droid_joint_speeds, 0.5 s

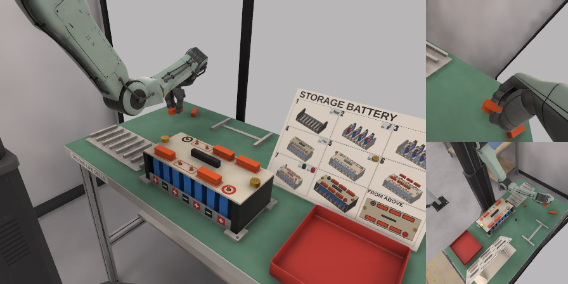R joints -3 24 78 35 -90 -69, 632 155 923, 0 0 -100, 25 97 0, 15, tips 19 39 148, 32 73 150, 8 74 150, -13 50 68. Torso joints 758. Base. Camera -206 -645 1414, 71 51 -49, 59 -81 2

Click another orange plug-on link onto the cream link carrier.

[0.16, -0.20, 0.73, -0.05, -0.32, 0.48, 0.99, 0.000, 0.000, 0.000, 0.000, 0.000, 0.000, 0.000, 0.000, 0.000, -0.001, 0.002, -0.001, 0.000, 0.000, 0.000, 0.000]
